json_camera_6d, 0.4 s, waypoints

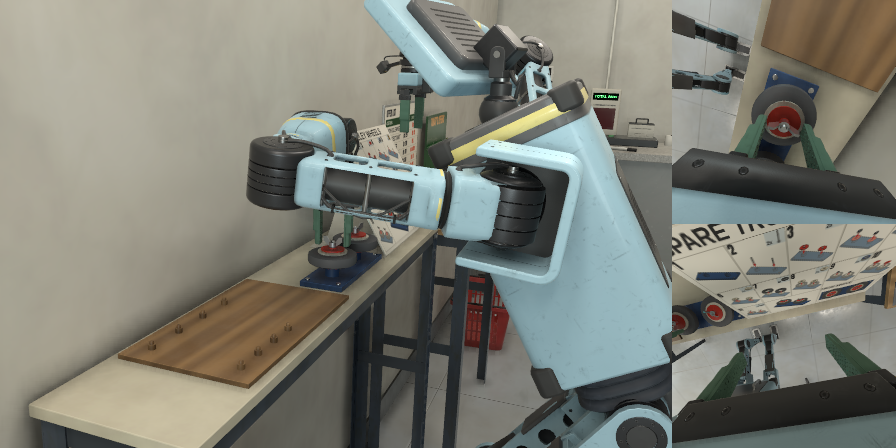R 179 -234 1522, -2 97 24, 38 -21 90, 110. L -6 30 1292, -2 97 24, -96 -8 25, 48. Base. Camera 421, 2 -97 -24
{"right": {"position": [0.179, -0.234, 1.522], "rotation": [-0.927, -0.112, 0.359, 0.375, -0.215, 0.902], "gripper": 0.110}, "left": {"position": [-0.006, 0.030, 1.292], "rotation": [-0.264, 0.228, -0.937, -0.964, -0.084, 0.252], "gripper": 0.048}, "base": [0.000, 0.000, 0.000]}

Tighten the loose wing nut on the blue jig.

{"right": {"position": [0.179, -0.234, 1.522], "rotation": [-0.927, -0.113, 0.359, 0.375, -0.215, 0.902], "gripper": 0.110}, "left": {"position": [-0.006, 0.030, 1.292], "rotation": [0.461, 0.226, -0.858, -0.887, 0.093, -0.452], "gripper": 0.016}, "base": [0.000, 0.000, 0.000]}
